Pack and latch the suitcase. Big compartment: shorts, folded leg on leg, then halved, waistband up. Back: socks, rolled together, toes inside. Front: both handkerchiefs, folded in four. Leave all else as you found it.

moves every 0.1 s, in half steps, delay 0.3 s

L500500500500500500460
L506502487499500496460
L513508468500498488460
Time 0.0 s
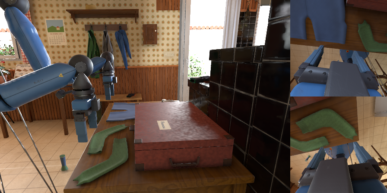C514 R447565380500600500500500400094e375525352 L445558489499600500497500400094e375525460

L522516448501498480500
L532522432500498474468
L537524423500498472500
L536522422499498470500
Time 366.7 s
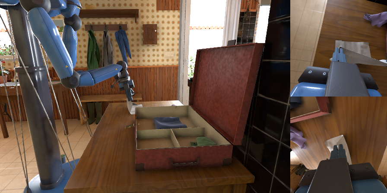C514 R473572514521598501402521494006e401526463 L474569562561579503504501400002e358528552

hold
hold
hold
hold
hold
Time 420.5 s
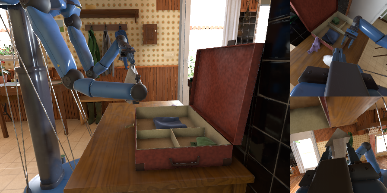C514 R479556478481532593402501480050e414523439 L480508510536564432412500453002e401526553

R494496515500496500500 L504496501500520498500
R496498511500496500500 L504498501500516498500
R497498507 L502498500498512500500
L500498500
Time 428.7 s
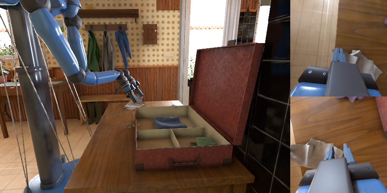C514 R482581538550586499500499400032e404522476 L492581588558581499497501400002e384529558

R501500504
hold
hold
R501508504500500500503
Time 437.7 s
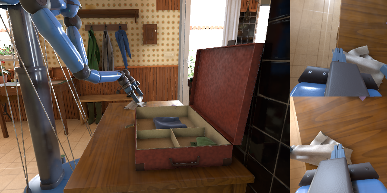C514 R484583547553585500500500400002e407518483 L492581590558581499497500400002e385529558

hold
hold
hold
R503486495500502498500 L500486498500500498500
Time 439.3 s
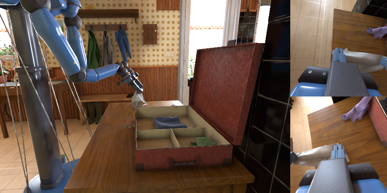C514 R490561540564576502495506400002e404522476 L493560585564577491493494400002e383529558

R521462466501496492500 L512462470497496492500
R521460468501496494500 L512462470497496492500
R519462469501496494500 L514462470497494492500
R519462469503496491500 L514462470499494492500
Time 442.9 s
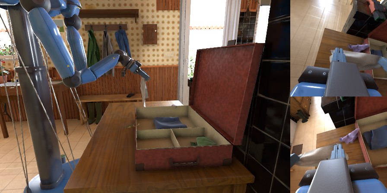C514 R504535519576564512506511401002e402525464 L502534564577564496504489401002e384529556

R492540499501500504500 L492542501499500506500
R482538501499500504500 L482538499501500506500
R470534501499498506500 L469532499501500504500
R465528499 L465528499501500504500
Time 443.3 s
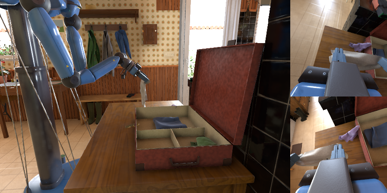C514 R503541519575565512506512401002e401526464 L501540564575566495504488401002e383529555

R465528497501500504500 L464530500499502504500
R465530499501500506500 L465530499499502506500
R467532499499500506500 L467532499499500506500
R469532499499500506500 L467534499501500506500
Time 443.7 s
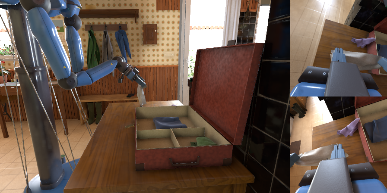C514 R497548519572568512506512401002e397527461 L495547564572569495504489401002e377530555

R467534499499498506500 L467532499501500506500
R465532499501498506500 L465530499499500506500
R465532497501500506500 L465530497499500506500
R467532497499500508500 L467532497501502506500
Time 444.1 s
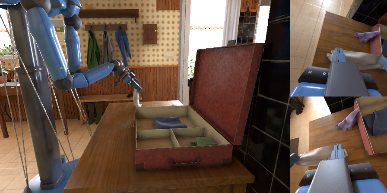C514 R490555519569571512506511401002e393528458 L487555564569572495504489401002e370530553

R467534499499498508500 L467534499501502508500
R468534501499498508500 L468534501499500508500
R470532501499500506500 L470534501499500508500
R476524500501500506500 L476526500
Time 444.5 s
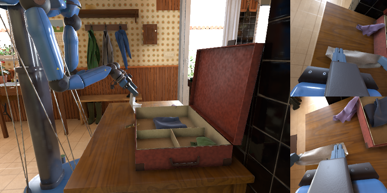C514 R482562518565575513506512401002e389529455 L480562563566575494503489401002e364529552

R482518499 L482516499501500504500
L490508500
hold
R500500500
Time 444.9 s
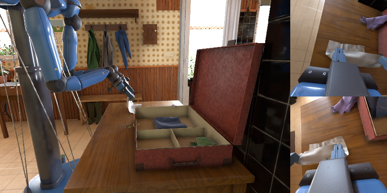C514 R476569518561578513506512401002e387529453 L474568563562578494504489401002e360528551

hold
hold
R492504499 L492504499
R482510499 L482510499
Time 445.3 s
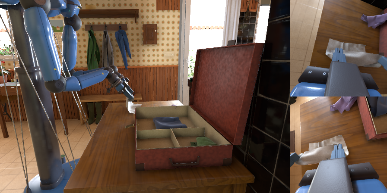C514 R476570518561578513506512401002e386529452 L473569563561579494504489401002e359528551

R473514498 L473514498
R469516497 L467516499
R467518497 L465518497
R465520497 L467520497
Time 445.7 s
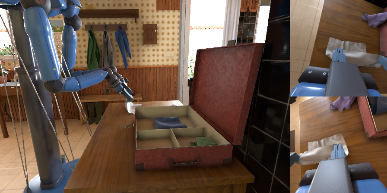C514 R473571518561578513506512401002e385530451 L471570563561579494504489401002e357528550

R467520499 L467522499
R469522499 L467522499
R469522499 L467522499
R467522499 L470522501
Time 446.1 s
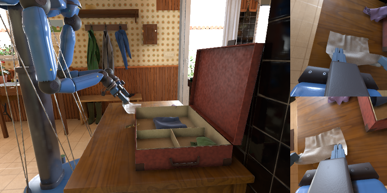C514 R466575517561578513506512401002e382530447 L464575562561579494504489401002e350526548

R467524499 L470524501
R470524501500498502500 L470524501498500502500
R469524499499498504500 L469524499
R469524499499500506500 L471524498501500504500
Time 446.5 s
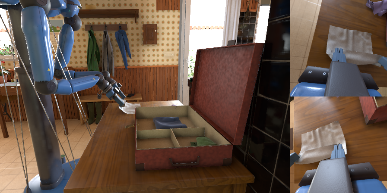C514 R459580517561578513506512401002e379530444 L457580562561579494504489401002e344524546

R477520497 L475520498501500504500
R484514498501500504500 L484514498501500504500
L492506499
R498502500
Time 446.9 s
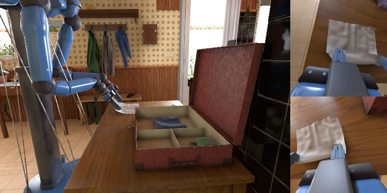C514 R452586517559580513506512401002e378529441 L450585562560580493504489401002e340522544

hold
hold
hold
R502484502500498498500 L498486502
R505470503500496498500 L497470505500496498500
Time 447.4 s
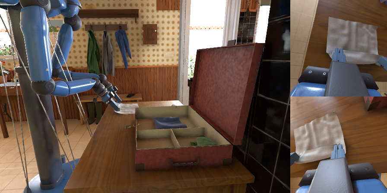C514 R451587517558580513506512401002e378529440 L449586562559581493504489401002e339521543

R505458505500494498500 L497460505500494498500
R509454507500494498500 L501454506500494498500
R528462508500496498500 L517462507500494498500
R544476509500496498500 L536476509500494500500
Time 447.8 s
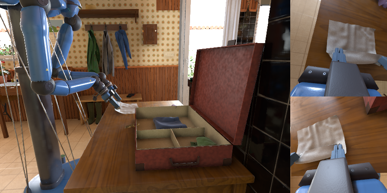C514 R451583517558580514508512401002e378529440 L448582562559580494506489401002e338521543

R550482510500496500500 L544482509500496500500
R550484508500496500500 L546486507500496500500
R550496508500496502500 L545498505
R546512507 L543512505500498502500
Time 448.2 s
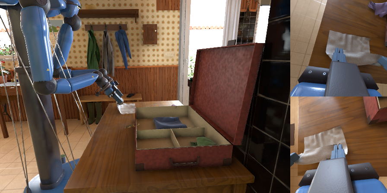C514 R458576519559579516512512401002e379530443 L453575564560580497510489401002e340522544

R545522505500498502500 L541522506499498504500
R545524505499498504500 L541524506499498504500
R545526505499498504500 L541528506501498504500
R541530506501498504500 L541532506501500504500
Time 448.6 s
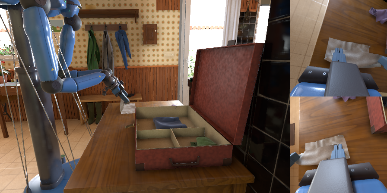C514 R469576521557580518514512402002e383530449 L463576565559580498512489401002e349525548

R537534504501498504500 L537534506499500504500
R535534505 L533532505499500504500
R527528504498500502500 L527526504
R516520502 L518520501500500502500
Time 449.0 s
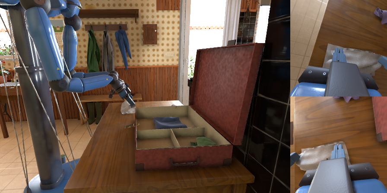C514 R479583522554582519515512402002e389529455 L472582567557582498513489401002e359528551

R508510501500500502500 L508510501
hold
hold
hold
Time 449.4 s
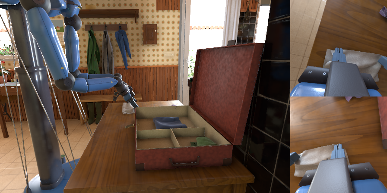C514 R484589523553583518515512402002e395528459 L477588567555584498513489402002e367529552

hold
R496508503 L498510500
R494518503 L494518503
R494522503 L492522503
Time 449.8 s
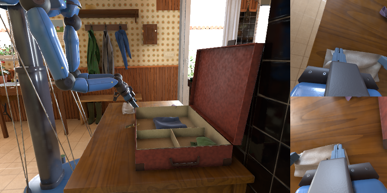C514 R484589523552583518515512402002e395528459 L477588568555583498513489402002e367529552

R494520503 L494520503
R496512503
L500502500
hold
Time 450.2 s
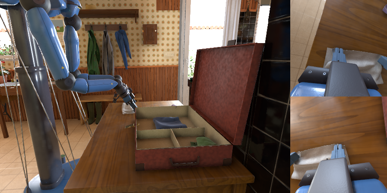C514 R483593524552583518515512402002e395528460 L476592568555584498513489402002e367529552

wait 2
R499500496500500500530 L499500504500500500530
R501500492 L499500508
R500500490 L500500510
R500500490 L500498510
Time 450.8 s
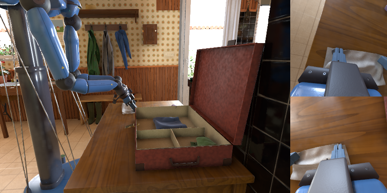C514 R483593524552583518515512402002e395528460 L476593568555583498513489402002e367529552

R501500494 L499500506
hold
hold
hold
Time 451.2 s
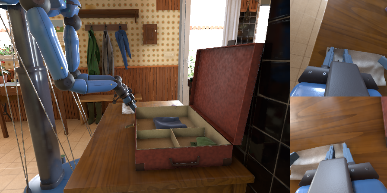C514 R483593522553583518515512402032e394528459 L476592570555583498513489402032e367529552

hold
R501482496500500502508 L500482502500500502500
R501462496499500504500 L499462506499502504500
R496452503497498509500 L500448514501502506500
R490454512496498515500 L502442524503504504500
R484468527493498519500 L503446534504506501500
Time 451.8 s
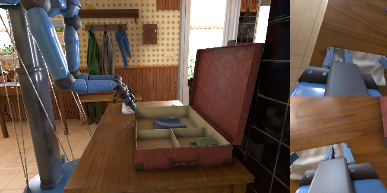C514 R483592521552584518515512402032e394528458 L476591570555584498513489402032e367529552

R478482540491498524500 L502456542506508499500
R472490545490498526500 L503460546506508499500
R471490545490498526500 L503460546506508499500
R471488545490500524500 L501458546508508499500
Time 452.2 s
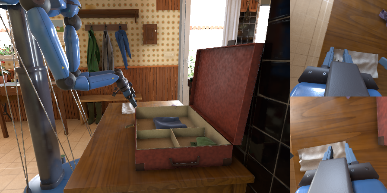C514 R481583524543589516515510402040e397527461 L476579575552585497510491401032e369529552

R470488543490500524500 L501458544508508499500
R470488543490498526500 L503458546506508499500
R472488543492498526500 L503460546506508499500
R479490534493498521500 L502470536506506499500
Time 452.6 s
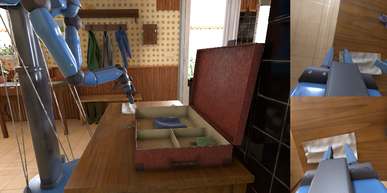C514 R474581534526596509515505401040e404523471 L476570586553585498504496400032e373530553

R485494523496498513500 L502480524504504499500
R492496511497500507500 L500488512
hold
hold
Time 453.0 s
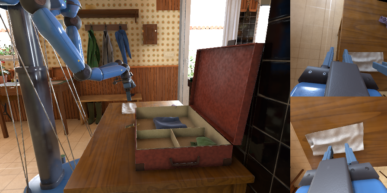C514 R468578542508600502515501401040e411517481 L476562595554584499498500400032e378530555

hold
hold
hold
R500512502500500502504
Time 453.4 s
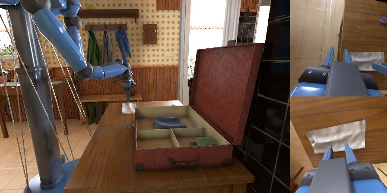C514 R467578544505600501515500401040e412516483 L476560596554584499497501400032e379530556

R500526502
R502538502500500502500
R503548504501500504500
R503552506501502504500
